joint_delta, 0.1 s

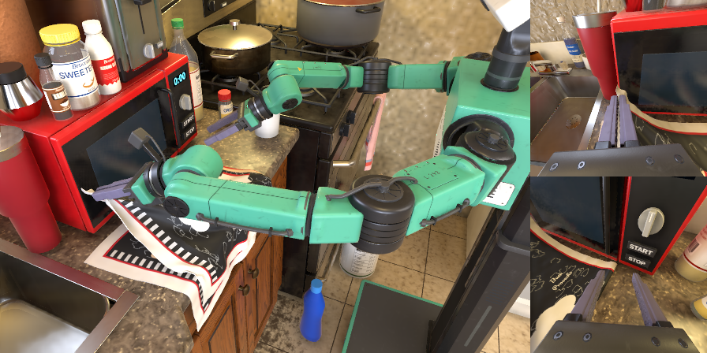R joints 76 8 -66 61 -141 49 32, 673 101 73, 79 34 -52, 39 -92 0, 51. L joints 98 63 -100 54 -84 25 -2, 702 456 142, 90 13 -42, 14 -99 -1, 3. Torso joints 709. Camera 202 842 622, 31 -72 -62, -92 -39 0

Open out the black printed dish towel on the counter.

R500501500501500500500500 L485502516484531494457503
